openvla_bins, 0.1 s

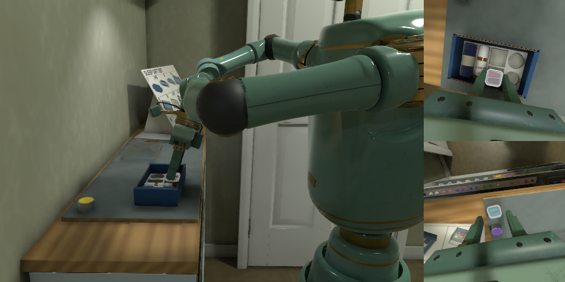R -53 -48 1260, -18 95 24, 11 27 -96, 50. L -96 78 836, -30 95 9, 3 -8 100, 34. Base. Camera 349, 1 -96 -26

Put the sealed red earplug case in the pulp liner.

128 128 128 128 128 128 115 128 128 128 128 128 128 73 128 128 128
